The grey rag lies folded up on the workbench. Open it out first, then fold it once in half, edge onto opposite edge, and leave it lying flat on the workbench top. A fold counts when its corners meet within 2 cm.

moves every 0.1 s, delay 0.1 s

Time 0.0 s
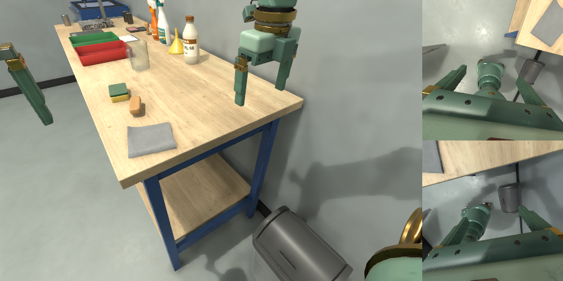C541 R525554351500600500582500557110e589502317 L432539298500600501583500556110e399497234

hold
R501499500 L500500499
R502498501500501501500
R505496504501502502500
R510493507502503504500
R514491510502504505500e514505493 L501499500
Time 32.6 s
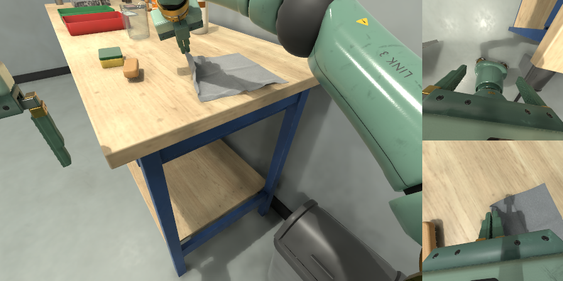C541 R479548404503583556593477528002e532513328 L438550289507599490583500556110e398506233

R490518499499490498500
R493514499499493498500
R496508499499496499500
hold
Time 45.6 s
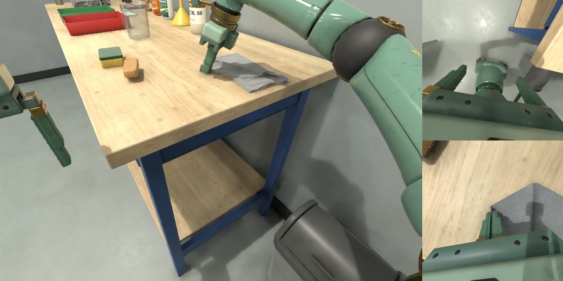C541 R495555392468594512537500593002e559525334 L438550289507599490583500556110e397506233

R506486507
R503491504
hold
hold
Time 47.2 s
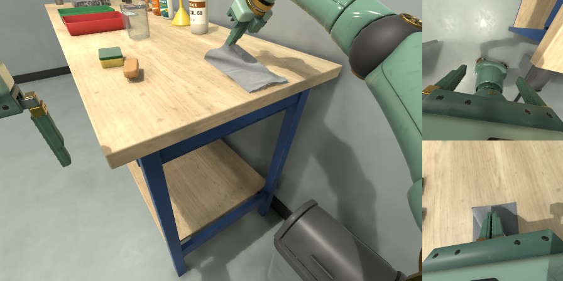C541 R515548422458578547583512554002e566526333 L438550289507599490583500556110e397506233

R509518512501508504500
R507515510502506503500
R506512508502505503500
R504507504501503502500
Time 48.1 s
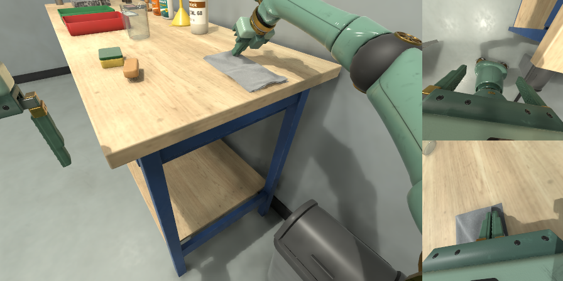C541 R518555427459574553588516545002e568530333 L438550289507599490583500556110e397506233

R510500504502501500500
R514499506504501500503
R515492507505500501500
R512484505505500501505
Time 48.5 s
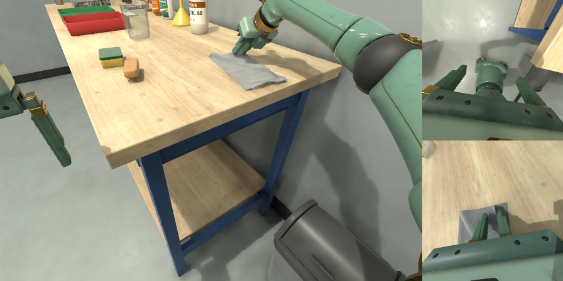C541 R522555429460573556588515545020e570531333 L438550290507599490583500556110e398506233

R509476500504500500500
R510472495502500499509
R512470485498500497500
R513468475494500496511
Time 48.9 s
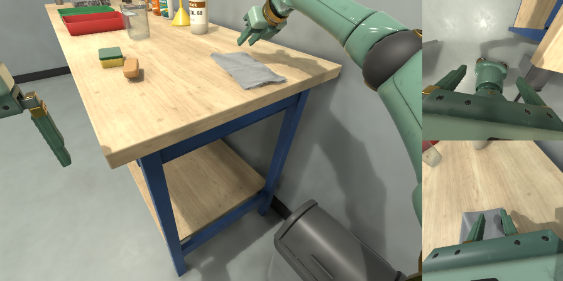C541 R527545429460570559588512546034e574527331 L438550289507599490583500556110e397506233

R515465468492500494500e510476493
R517463465491500493510
R517462464490500493500
R517464463490500493504
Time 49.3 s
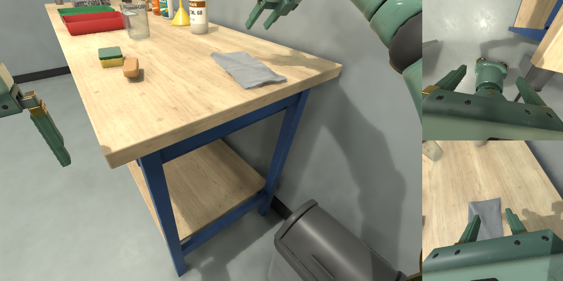C541 R533532417465578552589510545055e578520328 L438549289507599490583500556110e398506233

R518474460491500493500
R520485457491499493500
R522496456492499492500
R521503455492500492500
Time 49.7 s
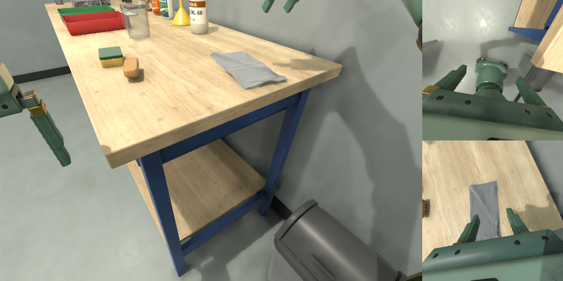C541 R541521400473587541590507544059e583514325 L438549289507599490583500556110e398506233

R519505459493500493500
R516505465494499494500
R512504474495499495500
R508502482496500497500
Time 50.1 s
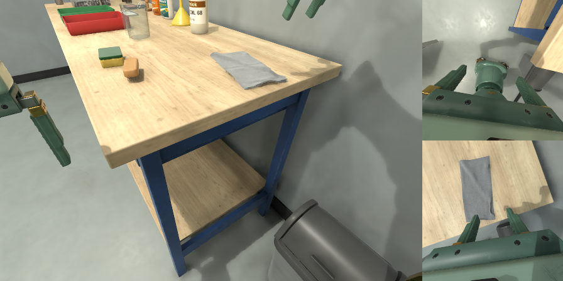C541 R549522382483593534590501544059e595516319 L438549289507599490583500556110e398506233

R504501490
hold
hold
hold
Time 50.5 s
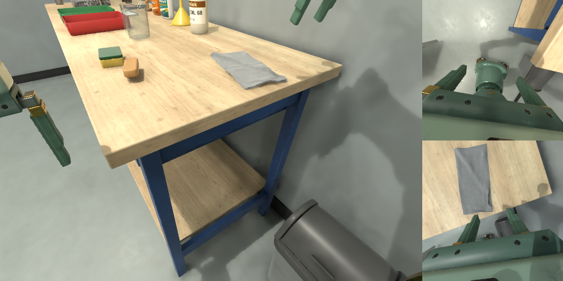C541 R551523379484594531590501544059e596516318 L438549289507599490583500556110e398506233

hold
hold
hold
hold
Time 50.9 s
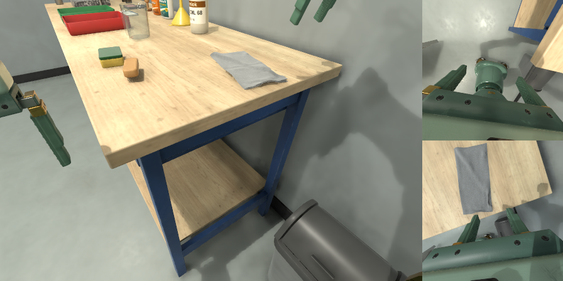C541 R551523379484594531590501544059e596516318 L438549289507599490583500556110e398506233

hold
hold
hold
hold
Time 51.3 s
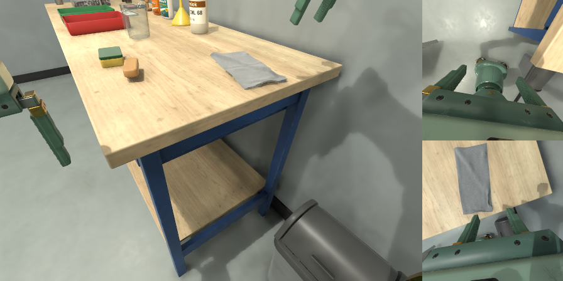C541 R551523379484594531590501544059e596516318 L438549289507599490583500556110e398506233

done
